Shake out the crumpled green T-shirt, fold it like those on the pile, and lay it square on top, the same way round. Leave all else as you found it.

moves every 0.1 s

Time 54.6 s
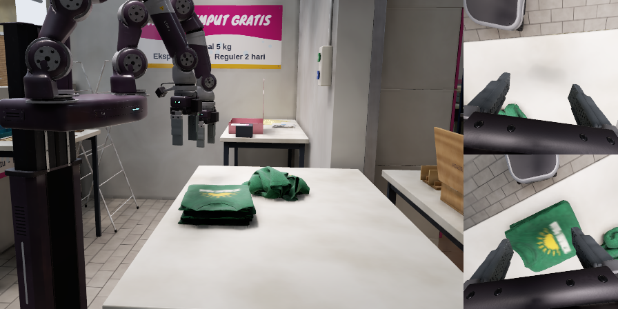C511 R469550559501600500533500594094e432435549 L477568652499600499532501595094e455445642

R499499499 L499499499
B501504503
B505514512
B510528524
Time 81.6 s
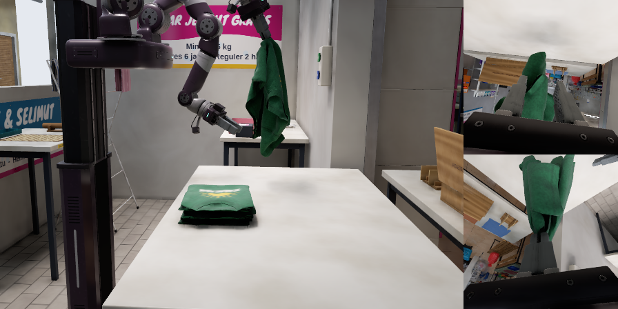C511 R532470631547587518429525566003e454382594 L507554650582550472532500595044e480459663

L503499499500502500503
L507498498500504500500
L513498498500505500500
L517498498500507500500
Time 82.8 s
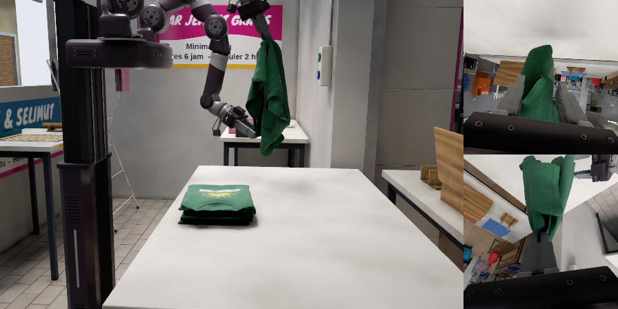C511 R532470631547587518429525566003e454382594 L525557644576550458548500587050e486459669

L503502497
hold
hold
hold
L500501499500500500490
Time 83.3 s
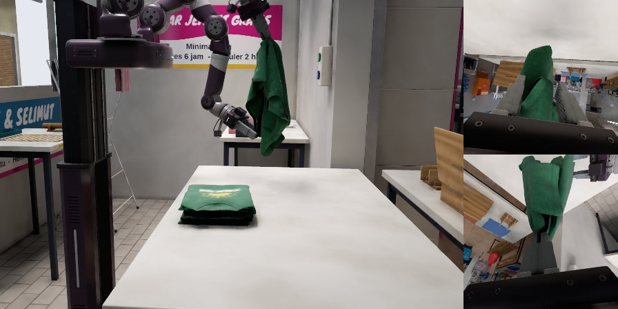C511 R532470631547587518429525566003e454382594 L525558644576550458548500588050e486460668

L502502498500500500475
L502502498
L501502500501500500490
L500501501500500500490
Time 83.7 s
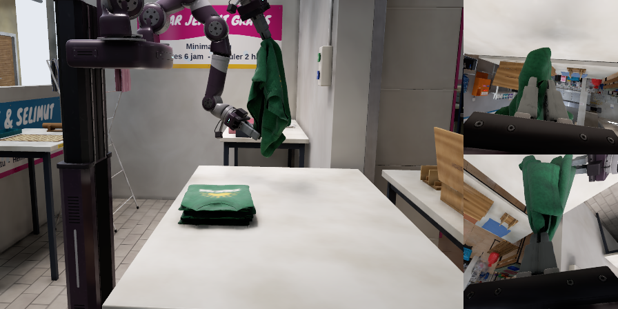C511 R532470631547587518429525566003e454382594 L527559643576550458548500587015e486461668

L499499501500500500494
hold
hold
hold
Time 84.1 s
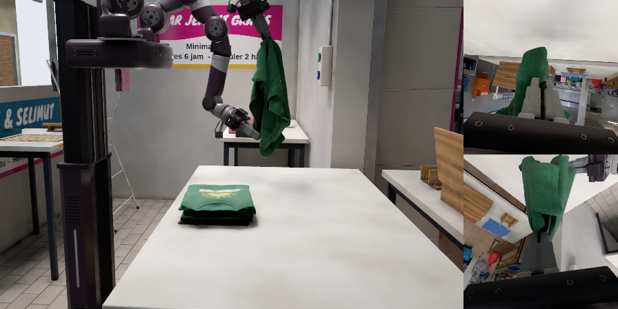C511 R532470631547587518429525566003e454382594 L527559644576550458548500587009e486461668

L499499499500500500495
hold
hold
hold
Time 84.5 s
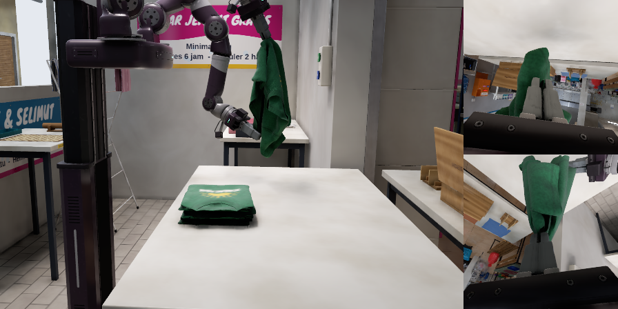C511 R532470631547587518429525566003e454382594 L527559644576550458548500587007e486461668

hold
hold
hold
hold
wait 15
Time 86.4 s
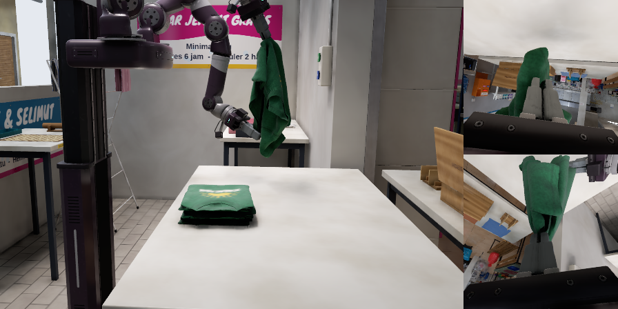C511 R532470631547587518429525566003e454382594 L527559644576550458548500588007e486461668

hold
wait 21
R498500499 L500496505503499500500
R498502498501501500500 L500491512507498500500
R499503496 L500486521511498500500
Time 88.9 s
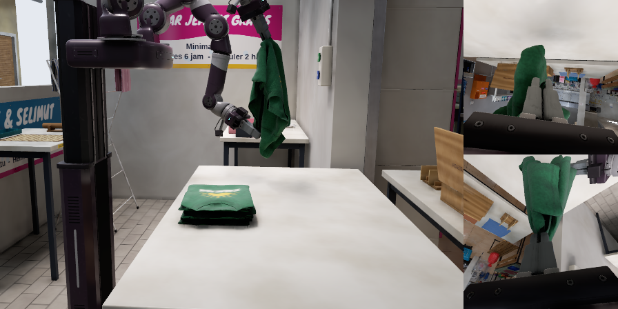C511 R532471631546587518429524566003e454382594 L527558646576552461547496588007e486458669

R499504495502502499500 L501483527514497500500
R499505495502502499500 L502482530515497500500
R498504495502502499500 L502482531515497501500
R499504496502502500500 L502482531516496501500
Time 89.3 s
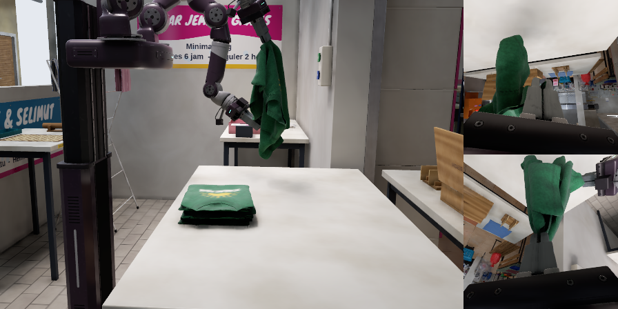C511 R532473629547586519431523568003e454383593 L528551658577559475545479587007e486447673

R499505496502502500500 L502481530516496500500
R499506495502501499500 L502480528516497500500
R498506495502501499500 L502479526516497501500
R498505496503502500500 L503477523516496501500
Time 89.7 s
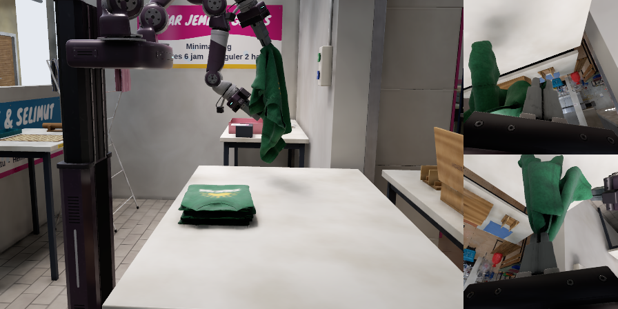C511 R532476628548585521432521570003e455383593 L528544669577563490542462583007e484436675

R498506496502502500500 L503475520515497500500
R498508496502502499500 L503474516513500501500
R497510496502502499500 L503473513511503502500
R497511496502502499500 L503470512510505502500
